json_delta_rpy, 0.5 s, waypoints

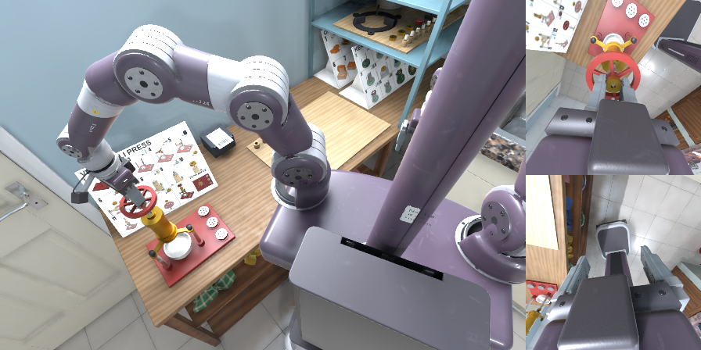R 370 -50 311, 0 0 -100, 0 -100 0, 94. L -94 601 364, 1 0 -100, -12 -99 0, 28. Base. Camera -276 54 948, 50 35 -79, 43 -90 -12

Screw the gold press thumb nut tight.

{"right": {"position": {"x": -0.3, "y": -0.1, "z": 0.1}}, "left": {"position": {"x": 0.3, "y": 0.9, "z": -1.2}, "rotation": {"roll": 0.8, "pitch": 0.1, "yaw": -50.0}, "grip": 0.17}}
